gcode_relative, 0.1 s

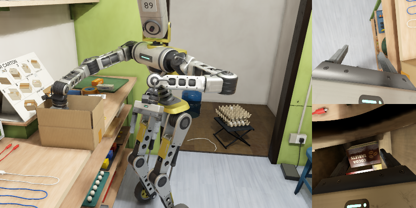R 601 -72 71, 15 -14 -98, -69 -73 0, 92. L 407 398 179, 38 17 -91, 42 -91 1, 90. Base. Camera 917 1138 675, -57 -73 -38, -79 61 1

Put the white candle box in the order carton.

T1 G91 G1 X0.0 Y-0.1 Z2.1
